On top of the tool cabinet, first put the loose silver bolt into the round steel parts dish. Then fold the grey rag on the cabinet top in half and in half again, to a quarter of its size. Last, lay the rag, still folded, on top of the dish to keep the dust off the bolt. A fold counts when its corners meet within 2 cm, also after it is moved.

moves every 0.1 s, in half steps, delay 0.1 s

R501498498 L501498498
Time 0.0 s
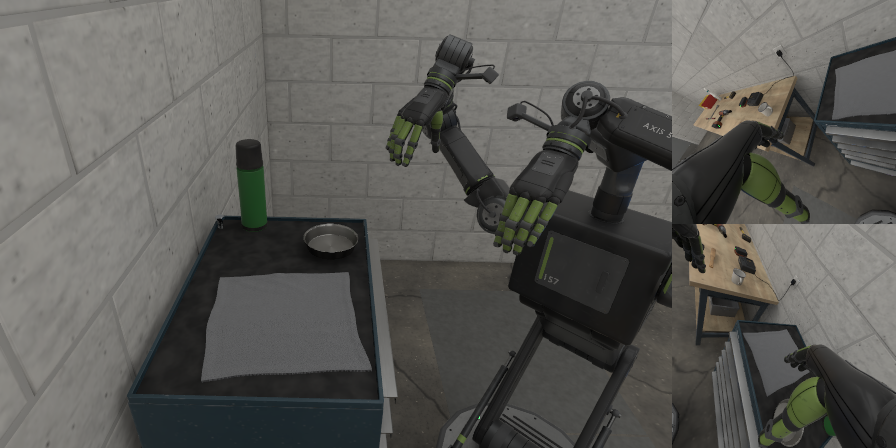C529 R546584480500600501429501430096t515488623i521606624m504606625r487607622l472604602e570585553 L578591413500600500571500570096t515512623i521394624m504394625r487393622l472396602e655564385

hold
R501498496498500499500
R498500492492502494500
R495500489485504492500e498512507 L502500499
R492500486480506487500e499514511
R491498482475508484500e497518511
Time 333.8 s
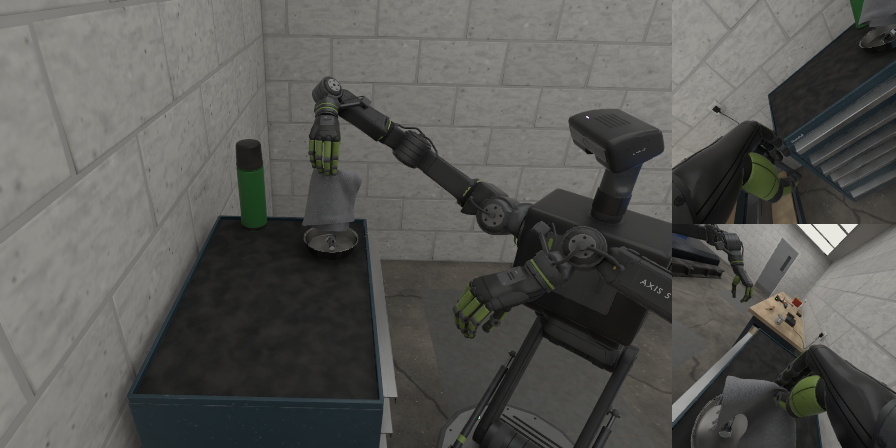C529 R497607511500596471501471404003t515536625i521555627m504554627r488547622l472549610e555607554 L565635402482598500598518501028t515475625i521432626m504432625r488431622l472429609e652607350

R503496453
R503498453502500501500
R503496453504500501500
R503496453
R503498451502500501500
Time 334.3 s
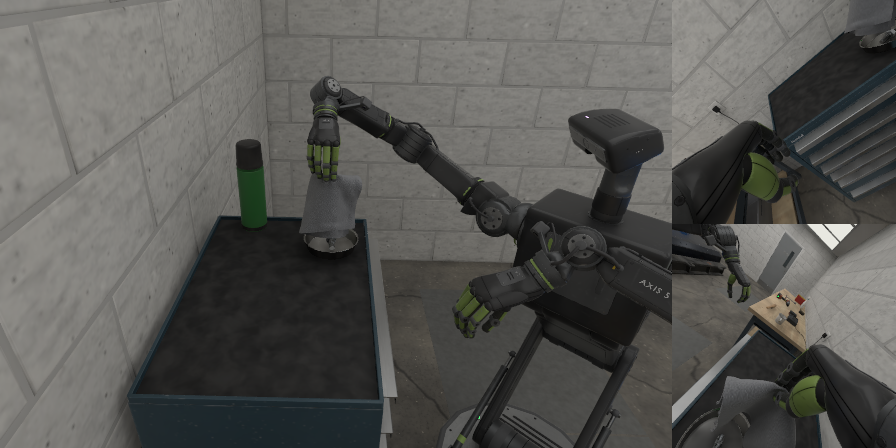C529 R497606499500597475501475403003t515536625i521555627m504554627r488547622l472549610e555602551 L564635402482598500598518501028t515475625i521432626m504432625r488431622l472429609e652607350

R501498454502500501500
R501500454504500501500
R502506456506500500500e489492484
R504510457508500500500
R503522466511500501500
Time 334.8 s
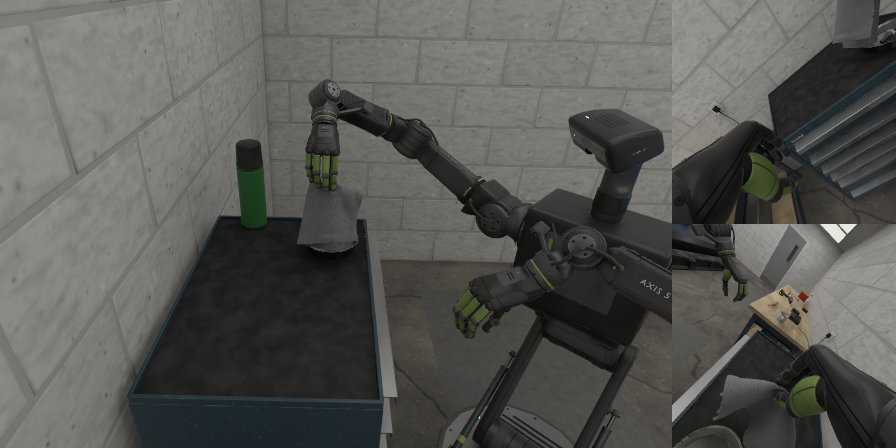C529 R497607486500598480501480402003t515536625i521554627m504554627r488547622l472549610e553598547 L564635402482598500598518501028t515475625i521432626m504432625r488431622l472429609e652607350

R504532478515500500500
R505538495516500499500
R502538508519500501500
R503534518521500502500
R504526522523500502500
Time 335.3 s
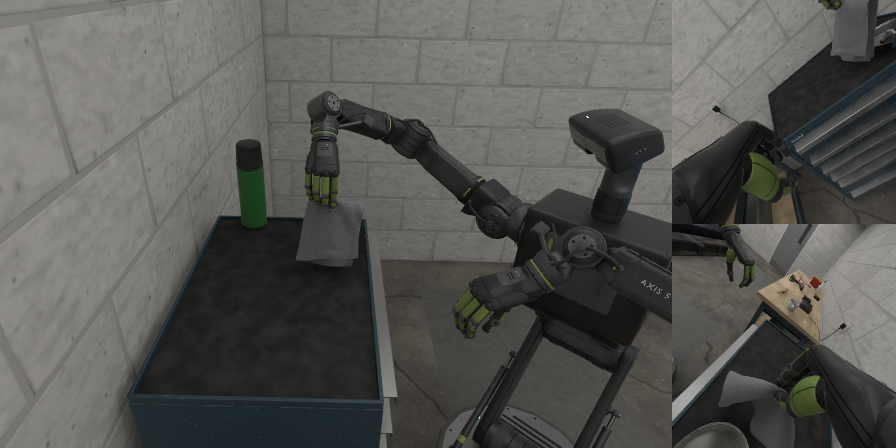C529 R497616483500600493502493400003t515536625i521554627m504554627r488547622l472549610e552597545 L564635402482598500598518501028t515475625i521432626m504432625r488431622l472429609e652607350

R503518526523500500500
R503512526523500500500
R504508528523500500500
R504508528525500501500
R504508528523500502500
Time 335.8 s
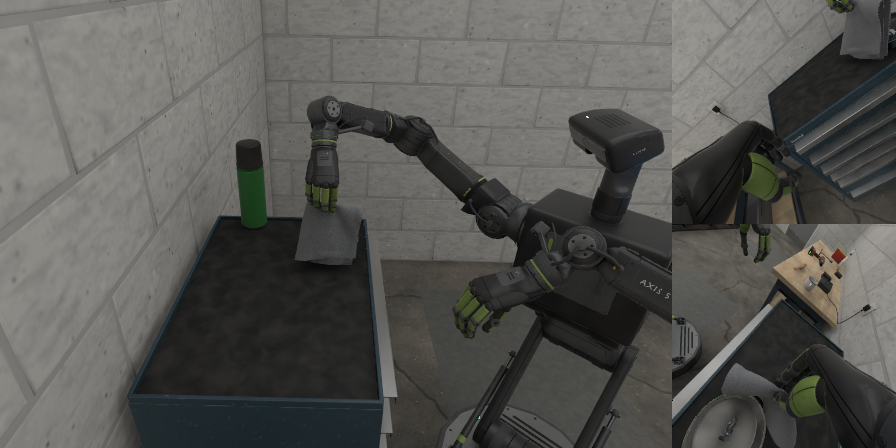C529 R497622490500599514501514401003t515535625i521554627m504553627r488547622l472549610e553594544 L564635402482598500598518501028t515475625i521432626m504432625r488431622l472429609e652607350

R504508528523500502500
R502512529525500499500
R502516529525500499500
R502522529525500501500e509482493
R504524528523500502500e509482495
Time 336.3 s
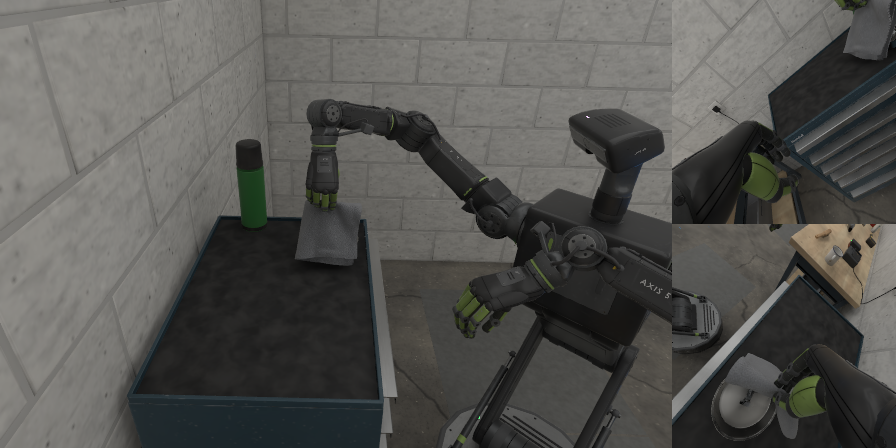C529 R497626499500593536501536407003t515535625i521553626m504553627r488547622l472549610e553590542 L564635402482598500598518501028t515475625i521432626m504432625r488431622l472429609e652607350

R504526530523500500500e505490496
R504524528521500500500
R502514516513500501500
hold
R504498501
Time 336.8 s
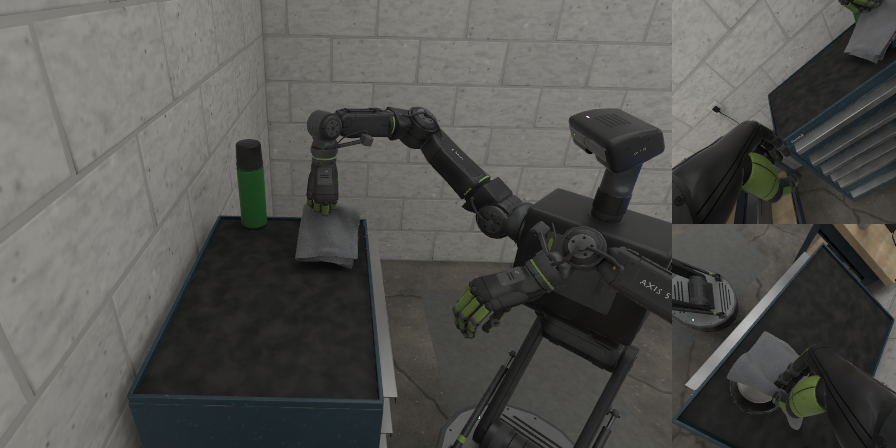C529 R496632506499585552501552415003t515535625i521553626m504553626r488547622l472549610e555588541 L564635402482598500598518501028t515475625i521432626m504432625r488431622l472429609e652607350

hold
hold
hold
hold
R502508508502500499500
R503518518
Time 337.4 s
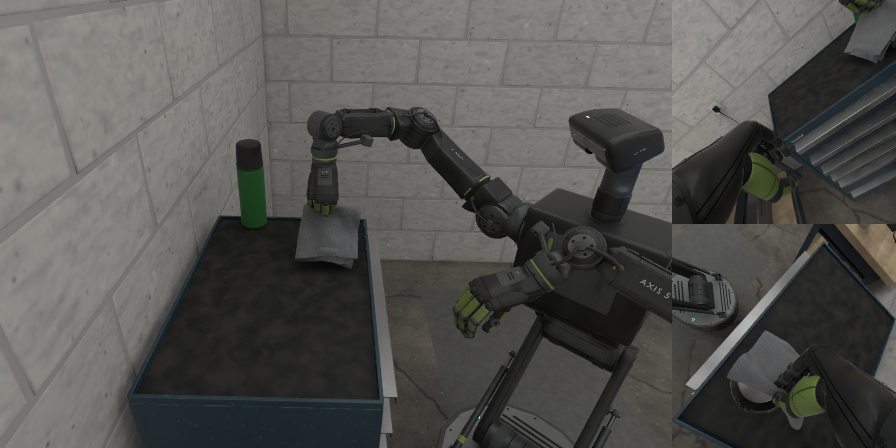C529 R497632507499585553501553415003t515535625i521553626m504553626r488547622l472549610e555588542 L564635402482598500598518501028t515475625i521432626m504432625r488431622l472429609e652607350

R503522524
R501520527498502501500
R503520526496502501500
R503520524492500500500
R503520524488500501500
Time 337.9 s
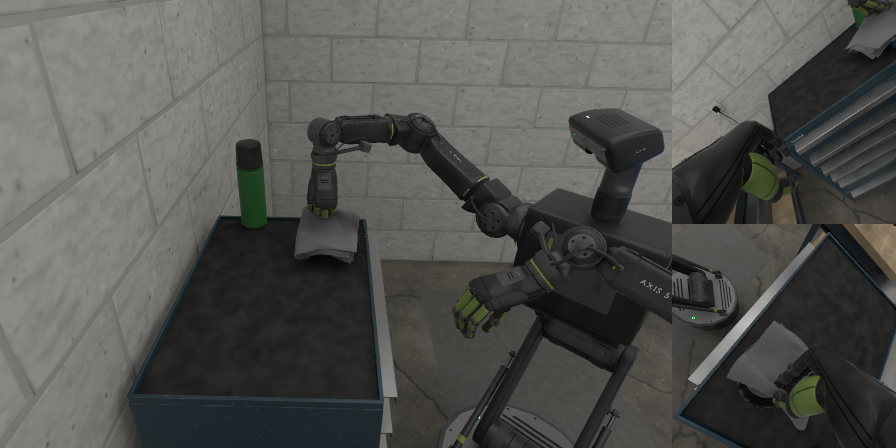C529 R496639513500586551501551414003t515535625i521553626m504553626r488547622l472549610e556593547 L564635402482598500598518501028t515475625i521432626m504432625r488431622l472429609e652607350

R503520526484500501500
R505520524481500499500e513538532
R504520522479500500500e512534528
R502518522479500500500e516532527
R502516520481500499500
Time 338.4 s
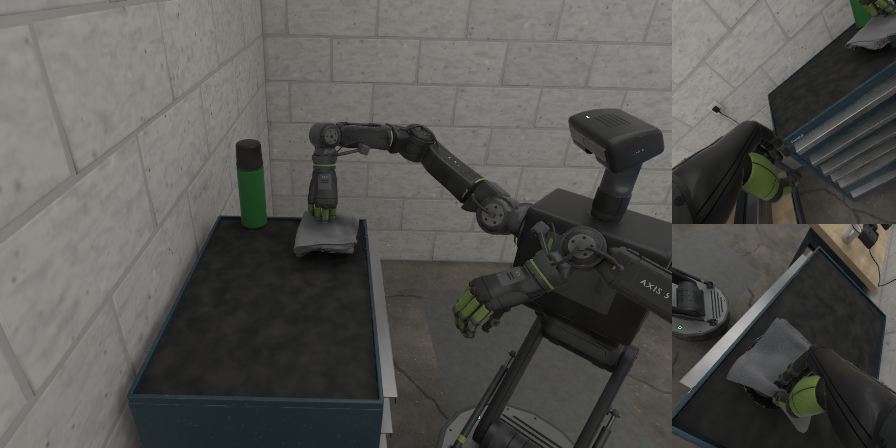C529 R496645519500594535501535406003t515535625i521553626m504553627r488547622l472549610e558603555 L564635402482598500598518501028t515475625i521432626m504432625r488431622l472429609e652607350

R503508512488500501500
R503502503496500501500
hold
hold
hold
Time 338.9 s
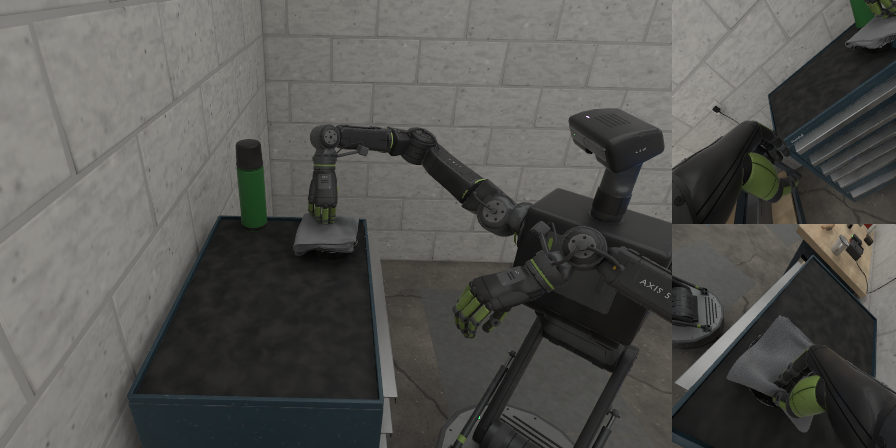C529 R496647521500596528501528404003t515536625i521553627m504553627r488547622l472549610e560607558 L565635402482598500598518501028t515475625i521432626m504432625r488431622l472429609e652607350

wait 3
Rt502519493i499489495m500494496r500502500l500502500
Rt501507497i500500499m500503498r499510501l499509501
Rt500493499i500512499m500511499r499520500l499520501
Rt500486500i499516499m500515499r500521500l501522499
Rt500485500i499516498m500514499l501516499
